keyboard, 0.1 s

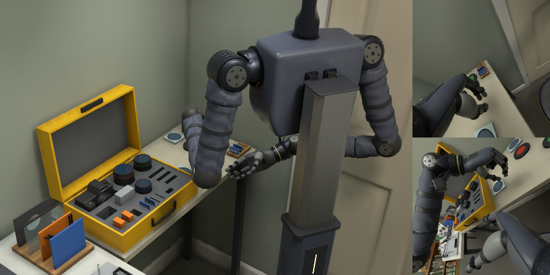R 150 1129 1604, -61 9 -78, -67 46 58, 96, tips 15 -12 123, 21 106 124, 4 106 125, -13 107 122, -28 104 102. L 49 1178 1800, 1 100 1, -57 1 -82, 12, tips 15 -34 125, 24 -60 126, 6 -60 125, -10 -40 66, -22 -39 59. Base. Camera 1290, 1 53 85, 100 -3 0

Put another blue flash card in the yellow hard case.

L> d14 f3 w19 k1 x1
